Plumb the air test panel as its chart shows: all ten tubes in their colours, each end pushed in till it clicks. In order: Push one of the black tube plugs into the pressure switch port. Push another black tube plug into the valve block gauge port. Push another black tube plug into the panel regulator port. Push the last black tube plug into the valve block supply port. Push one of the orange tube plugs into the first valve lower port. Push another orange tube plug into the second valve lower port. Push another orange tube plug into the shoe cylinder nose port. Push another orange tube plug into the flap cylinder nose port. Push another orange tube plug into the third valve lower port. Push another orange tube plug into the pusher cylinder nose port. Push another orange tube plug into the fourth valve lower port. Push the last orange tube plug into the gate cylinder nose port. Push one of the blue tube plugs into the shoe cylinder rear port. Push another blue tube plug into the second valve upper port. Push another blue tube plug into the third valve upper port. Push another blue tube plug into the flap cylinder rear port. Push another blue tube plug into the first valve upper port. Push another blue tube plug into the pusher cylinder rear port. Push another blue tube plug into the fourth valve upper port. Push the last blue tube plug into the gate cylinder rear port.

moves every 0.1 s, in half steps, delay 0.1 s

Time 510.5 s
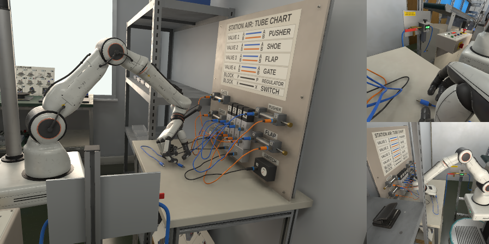C514 R505608506535588468431501427017t524540655i525593657m509562605r486557594l470555585e432497503

hold
hold
Rt500505500i500497500
R499502496t500505499i500498499
R499502492t501508498i501494498m500500497r500500497l501501498
R498502490t500499500i500498500m500500501r501500500l501500500
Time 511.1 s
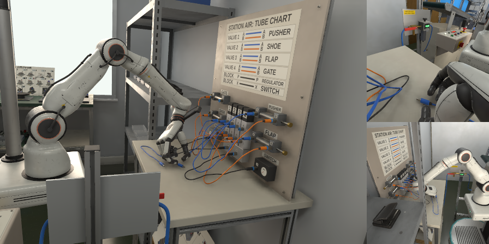C514 R505609506535588468431501428011t524544654i525591656m509562605r486557594l470555585e432497503

R499502492499500503500t500503499i500495498m500500498r500500498l500500498
R499504492t500497501i500500501m500500502r500500502l500500501
R499504492t500501499i500497499m499500500r499500500
R498504494t500498501i500501501m500500502r500500502
R499506498
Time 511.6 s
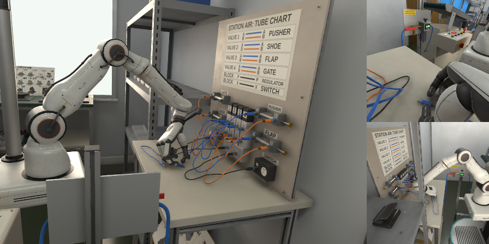C514 R505610504534588467431500428008t525545654i525588656m509561604r486557593l470556584e433498503

R497510499t500499501
R497508499
R499508498
R499508498
R499498498
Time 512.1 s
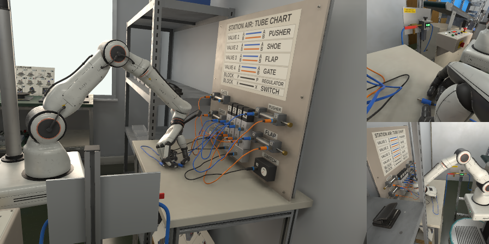C514 R505613504535588467431500428009t525544654i525589656m509561605r486557594l470556585e433499503

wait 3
Ri499500500
hold
Rt500504500i500497500
Rt500505500i501496500
R499500498i501495500
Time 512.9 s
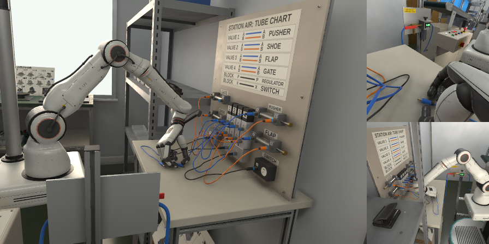C514 R505612504534588467431500428007t525546655i525587656m509562605r486557594l470556585e433498503

Rt500503500i501495500
R497502499i500495500
Rt499502500i500495500
R499500496t499503500i500495500
Rt499503500i500495500
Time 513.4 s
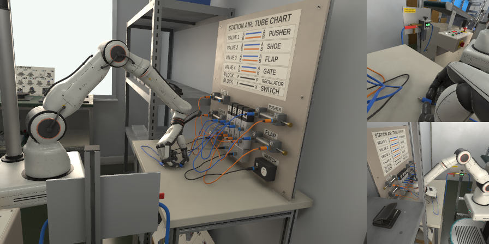C514 R505612504534588467431500428000t525550654i526580657m509562605r486557594l470556585e433498503

R499502498t500502499i501498499r500500499
Rt501507496i502493495m500500496r500500496l500500497
Rt501513493i502488492m500499495l501500496
R499500496t501513494i502487493m500500495r500500496l501501496
Rt501514494m500500495r500500496l501501496
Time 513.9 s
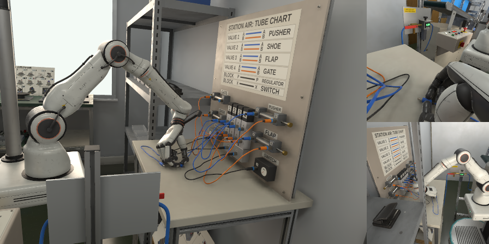C514 R505613504534588467431500428000t525552653i526578655m509561602r486557591l470556582e434499503

Ri503487493m500500495r500500496
Rm500500496r500501496l501501497
Rm500500496r500501496l500501497
Rm500500496r500501496l500501497
Rm500500496r499501496l500501497
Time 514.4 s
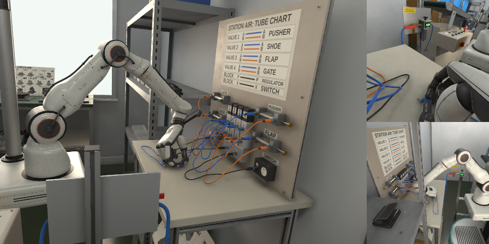C514 R505613504534588467431500428000t525552654i528578656m509561594r486558584l470558576e433498503

R499498498
R499490498t502514493m500502498r499502498l500501498
R502478499t502512494i500489494m500502498
R504464499502496499500t501508497i499493497m500502498r500502498
R508454499504492499500t501506498i499495498r500502498
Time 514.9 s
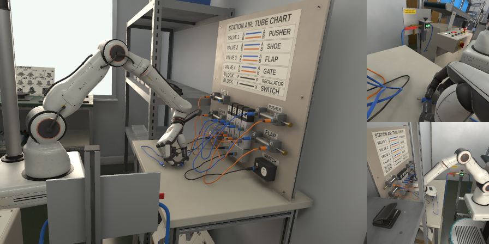C514 R505610504534588468431500427000t525552654i527578656m509563589r486560580l469559573e432497502

R517442500506486500500
R529432502510478498500t501507497i501494497r500501500
R541422506511468496500t501508496i501492496
R547414510513462495500t501506497i501494497
R547406512512462493500t501507496i501493496
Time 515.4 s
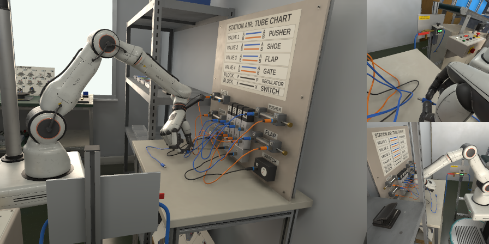C514 R512594506540590481446507416000t525553654i526578656m509564588r486561579l469559572e424489496

R545408511510466492500t502509495i502491495
R546408504510466494500t502511495i502490495
R547406495510466494500t502509496i502491496
R547406493510466492500t502510495i502490495
R544412503507464491500t501512494i502489494
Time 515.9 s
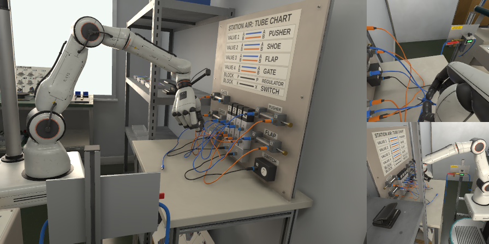C514 R528567509547588509481520404000t526552654i527578657m509564588r486561579l469559572e412481485

R547430527505464490500t501514493i502487492
R550462541505464492500
R556512511506462498500t502516492i503485492
R558546467507460502500
R551552444507468502500
